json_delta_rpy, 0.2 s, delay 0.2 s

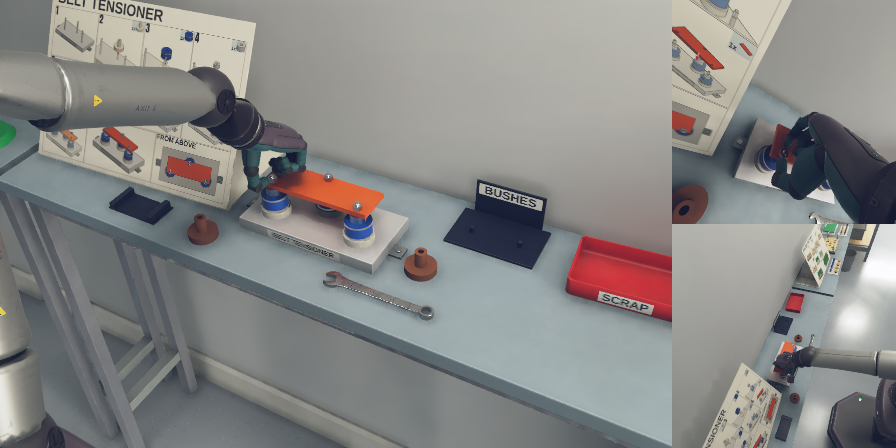R 619 76 956, -2 0 -100, 99 -16 -2, 9, tips 18 30 106, 17 65 108, 7 43 74, -10 40 63, -22 39 57. Base. Camera -100 -523 1641, 63 43 -64, 52 -85 -6

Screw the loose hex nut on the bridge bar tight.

{"arm": {"position": {"x": 1.1, "y": 0.5, "z": 0.5}, "rotation": {"roll": 0.0, "pitch": -0.1, "yaw": 16.8}, "grip": 0.09}}
